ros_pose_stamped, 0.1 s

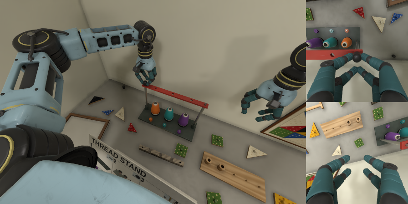R 513 -167 276, 0 0 -100, 25 97 0, 30, tips 19 -23 131, 19 23 131, -19 23 131, -19 -22 131. L 520 285 236, 0 -1 -100, -1 100 -1, 13, tips 19 14 130, 19 -15 130, -19 -4 131, -19 7 131. Base. Head 28 50. Camera 122 37 630, 56 30 -77, 47 -88 0
right_pose: {position: {x: 0.5130, y: -0.1665, z: 0.2757}, orientation: {x: -0.125, y: -0.992, z: 0.001, w: 0.000}}
right_gripper: {position: 0.0300}
right_thumb: {thumb_x: 0.0185, thumb_y: -0.0232, thumb_z: 0.1314}
right_index: {index_x: 0.0186, index_y: 0.0231, index_z: 0.1310}
right_middle: {middle_x: -0.0186, middle_y: 0.0229, middle_z: 0.1308}
right_ring: {ring_x: -0.0186, ring_y: -0.0224, ring_z: 0.1311}
left_pose: {position: {x: 0.5200, y: 0.2854, z: 0.2358}, orientation: {x: -0.007, y: 1.000, z: -0.003, w: 0.001}}
left_gripper: {position: 0.0130}
left_thumb: {thumb_x: 0.0185, thumb_y: 0.0144, thumb_z: 0.1299}
left_index: {index_x: 0.0186, index_y: -0.0149, index_z: 0.1300}
left_middle: {middle_x: -0.0186, middle_y: -0.0044, middle_z: 0.1306}
left_ring: {ring_x: -0.0186, ring_y: 0.0067, ring_z: 0.1305}
base: {forward: 0.0000, left: 0.0000, turn_left: 0.000}
head: {pan: 0.492, tilt: 0.876}

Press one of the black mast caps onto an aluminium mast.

right_pose: {position: {x: 0.5128, y: -0.1665, z: 0.2759}, orientation: {x: -0.125, y: -0.992, z: 0.001, w: 0.000}}
right_thumb: {thumb_x: 0.0185, thumb_y: -0.0231, thumb_z: 0.1314}
right_index: {index_x: 0.0186, index_y: 0.0232, index_z: 0.1310}
right_middle: {middle_x: -0.0186, middle_y: 0.0226, middle_z: 0.1309}
right_ring: {ring_x: -0.0186, ring_y: -0.0215, ring_z: 0.1303}
left_pose: {position: {x: 0.5204, y: 0.2854, z: 0.2359}, orientation: {x: -0.008, y: 1.000, z: -0.003, w: 0.002}}
left_gripper: {position: 0.0191}
left_thumb: {thumb_x: 0.0185, thumb_y: 0.0184, thumb_z: 0.1299}
left_index: {index_x: 0.0186, index_y: -0.0189, index_z: 0.1300}
left_middle: {middle_x: -0.0186, middle_y: -0.0084, middle_z: 0.1306}
left_ring: {ring_x: -0.0186, ring_y: 0.0107, ring_z: 0.1305}
base: {forward: -0.0001, left: -0.0001, turn_left: 0.000}
head: {pan: 0.489, tilt: 0.876}
